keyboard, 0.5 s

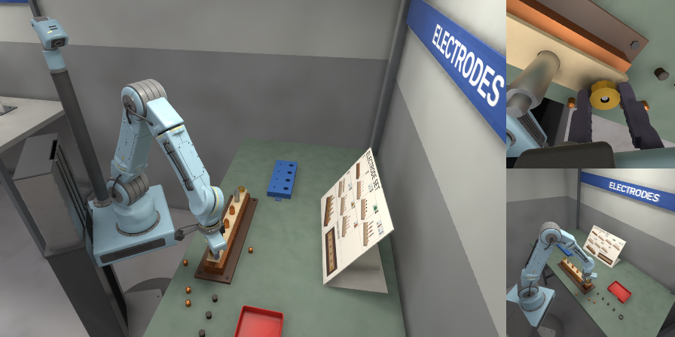R -139 781 703, 0 100 0, 48 0 -88, 28. Base. Camera 1734, -1 56 83, 100 1 0

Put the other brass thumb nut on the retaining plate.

> d14 s2 e63 x27
